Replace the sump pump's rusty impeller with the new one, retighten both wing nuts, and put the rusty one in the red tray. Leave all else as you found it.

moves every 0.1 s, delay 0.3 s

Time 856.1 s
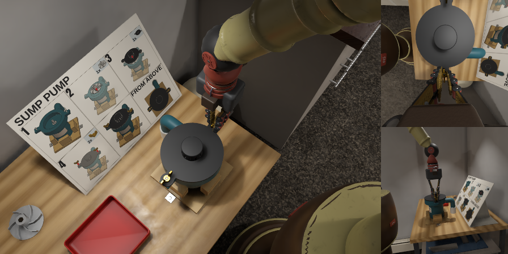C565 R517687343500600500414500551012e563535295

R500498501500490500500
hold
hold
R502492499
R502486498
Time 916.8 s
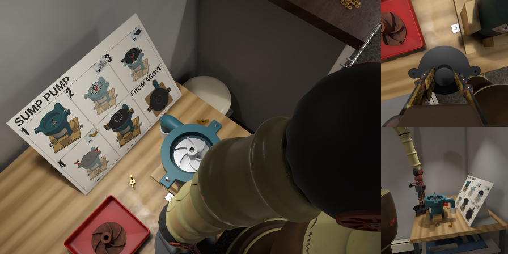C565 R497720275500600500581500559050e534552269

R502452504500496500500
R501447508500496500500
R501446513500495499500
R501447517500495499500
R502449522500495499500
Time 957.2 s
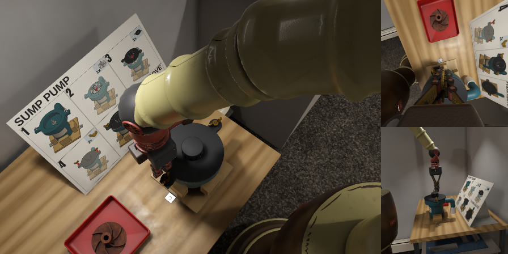C565 R486686313500600499440501580000e548538283

R495499467501504499500
R479499472500505499500
R468498482499505500500
R466498499499504501500
R471498513499504501500
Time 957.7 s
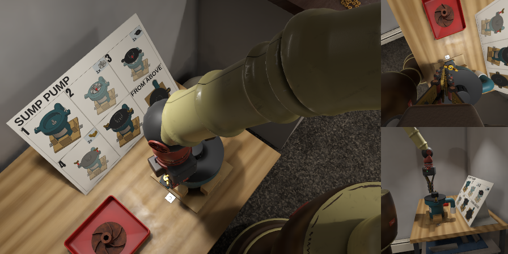C565 R492686303500600501447499585000e554535279

R488498523499505501500
R505498527500505500500
R525498526500505501500
R538499519500505501500
R541499504500505500500
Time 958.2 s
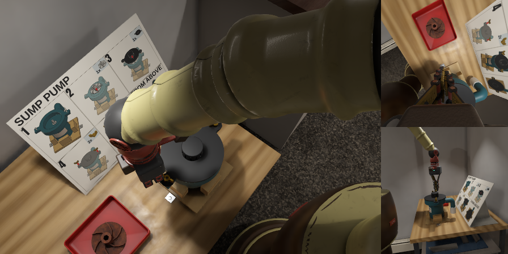C565 R479686307501600500454500589000e545539280

R532499488501504500500
R515499475501504499500
R499500469500504499500
R480499473500505499500
R468498481500505500500
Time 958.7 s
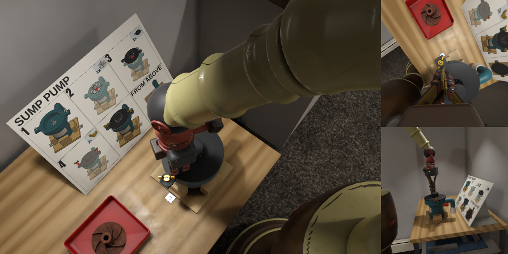C565 R495686311499600500462500593000e554535282

R465498495500505500500
R469498509499504501500
R482498522499504501500
R499498528499505501500
R520498526500505501500
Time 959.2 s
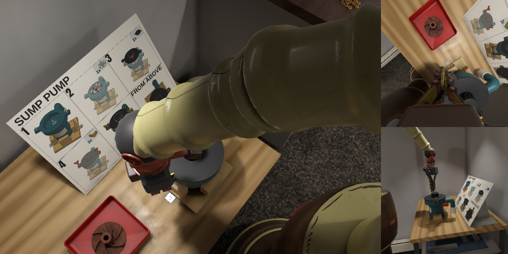C565 R482686301501600501471499596000e548537277

R536497519501505501500
R542498505501504500500
R537499491501504500500
R521500478501505500500
R506501471500505499500
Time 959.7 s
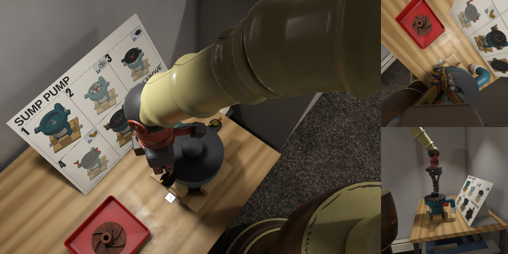C565 R488686313500600500479500598000e549538283

R487500472499504499500
R471498481500504500500
R464498496500505500500
R467499509499505500500
R478498521499505501500
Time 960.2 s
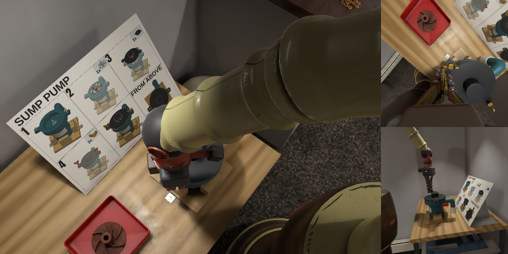C565 R491686302500600500488500599000e554535278

R495498528499505501500
R514497524500504501500
R528497517501504501500
R538499503501505500500
R539499494500504500500
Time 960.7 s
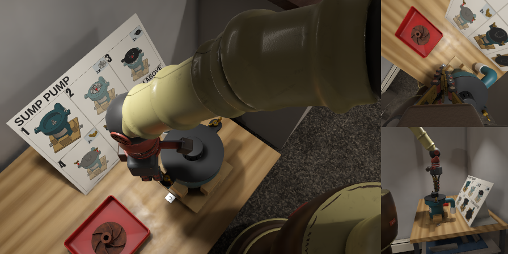C565 R480686309501600499497501600000e545539282

R525498492501502500500
hold
R501500499500500499500
hold
hold
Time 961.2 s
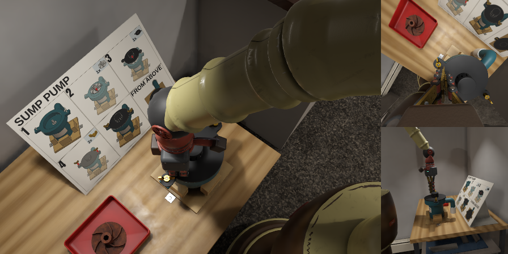C565 R494686310499600500503500600000e554535281

R502494500
R501488501500500500514
R495486497
R489489493500500500525
R485495491
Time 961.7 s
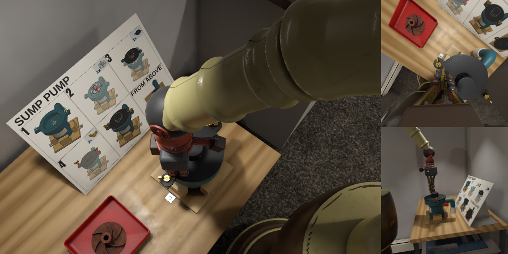C565 R494685311500600500503500600000e555535281

R485499491500500500530
R492500494
hold
hold
hold
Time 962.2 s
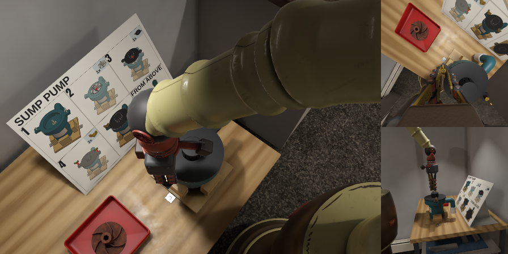C565 R487682307500600500503500600020e553535279

hold
hold
R500504500500500500496
R500510500
R501512500
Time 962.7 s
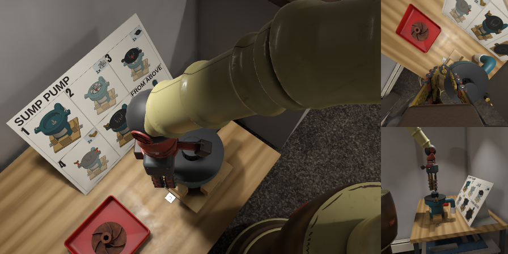C565 R487682307500600500504500600031e553535279

R502510500500500500506
R502505500
hold
hold
R501498500500500500473
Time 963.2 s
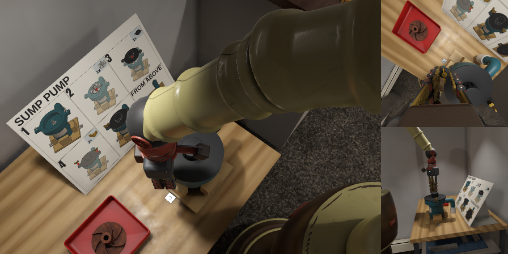C565 R487687307501600500504500600027e549537280

R501498500
hold
hold
hold
hold
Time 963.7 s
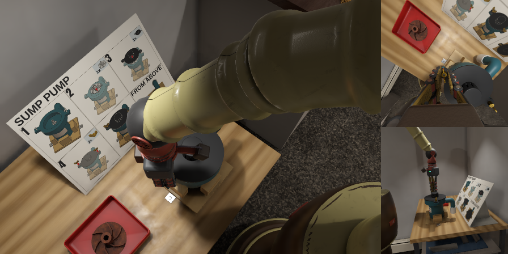C565 R487687307501600500504500600014e549538281

hold
hold
R501498500500522501500
R501498500500545501500
R501498500500554500500
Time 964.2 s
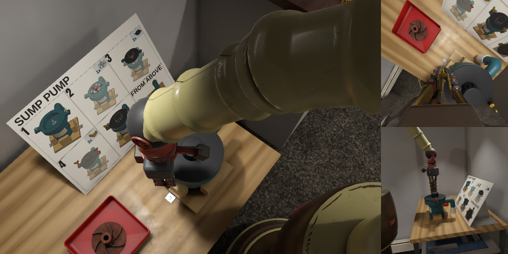C565 R487688307501600500504500600012e549538281

R501498499500555500500
R501498499500555500500
R501498499500555500500
R501498499500555500500
R501498499500555501500
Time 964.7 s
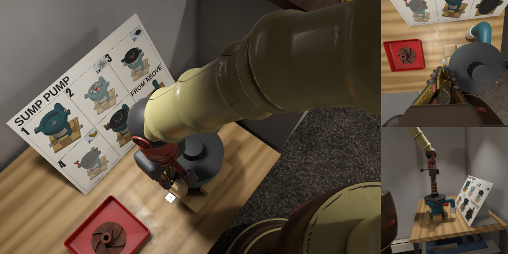C565 R487688307500600500576500566012e549538281

R501498500500555501500
R501498500500556500500
R501498500500556500500
R501497500501552500500
R501497500501534501500
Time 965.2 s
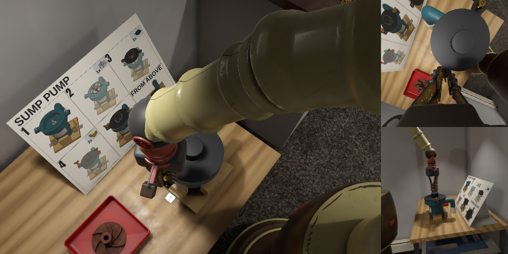C565 R488688307500600500596500472012e549538281

hold
hold
hold
hold
hold
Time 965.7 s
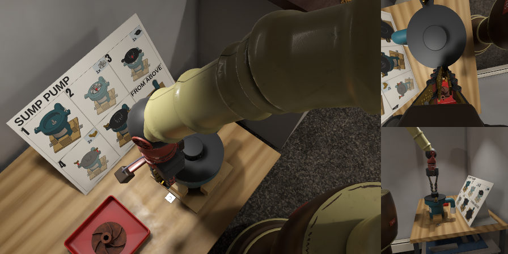C565 R487688307500600500564499424013e549538280

R502496501
hold
hold
R502496501500502500521
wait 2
R502496501501502501500
hold
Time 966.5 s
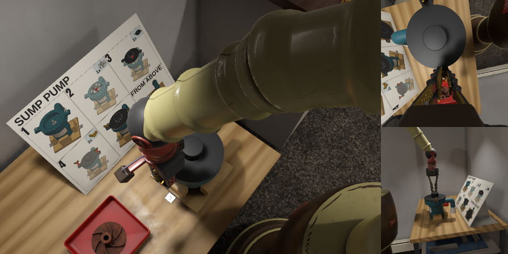C565 R487688307501600499564499423013e549538281

hold
hold
hold
hold
hold
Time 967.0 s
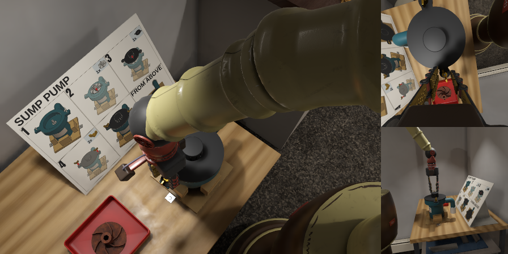C565 R488687307500600500563500422034e550537280

hold
hold
R501500499
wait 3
R502488500500500500503
R503477500500500500510
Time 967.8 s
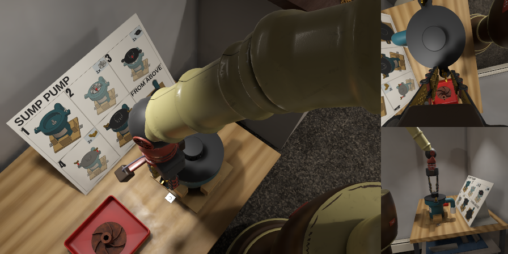C565 R488687307500600500563500422034e549537280

R504464499
R509459497500500500520
R517458492
R526464488500500500527
R531471485
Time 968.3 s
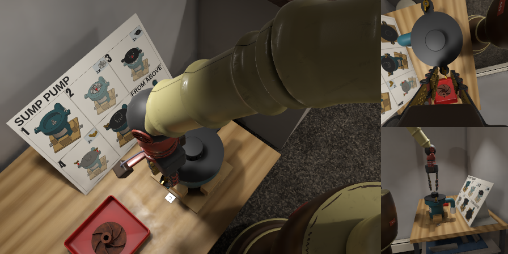C565 R488679307500600500563500422034e555534278

R532478485500500499519
R529483486
R524486488499500499504
R519489491
R513492494
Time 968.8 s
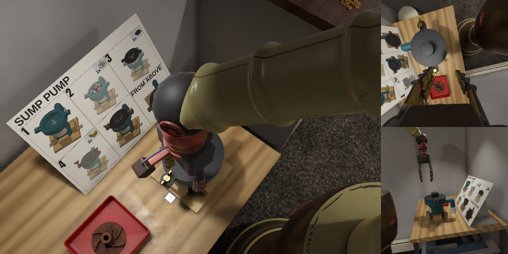C565 R501662301499600501563501422066e575525269

R507495497
hold
hold
hold
hold
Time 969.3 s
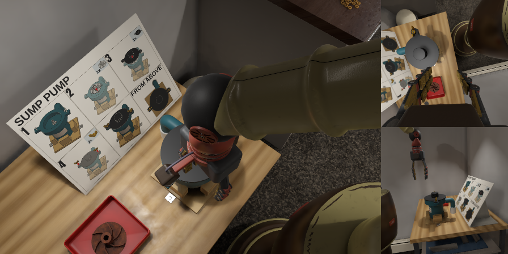C565 R509657297499600500563500422070e584523265

hold
hold
hold
hold
hold
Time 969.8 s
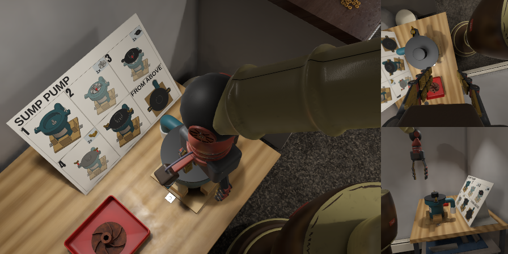C565 R509658297500600500563500422070e584523265

hold
hold
hold
hold
hold
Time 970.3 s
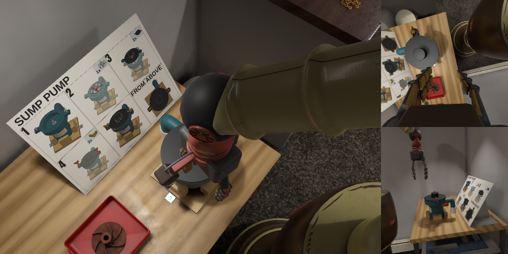C565 R509658297500600500563500422070e584523265

done
